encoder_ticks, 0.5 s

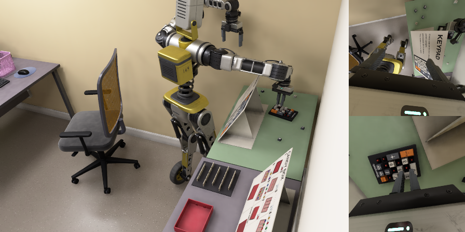R joints 75 69 -104 92 -93 74 15, 364 -410 53, -21 -3 -98, -15 99 0, 15. L joints 125 -9 -82 86 125 -94 99, 260 -131 422, 0 0 -100, 0 -100 0, 110. Torso joints 477. Base. Camera -1010 -1199 1197, 47 64 -61, 74 -66 -12
2900,2831,863,3090,985,2890,2219,15,3473,1944,1114,3023,3466,982,3169,110,477,0,0,2048

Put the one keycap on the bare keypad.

2888,2823,861,3079,981,2875,2216,30,3473,1944,1114,3023,3466,982,3169,110,477,0,0,2048
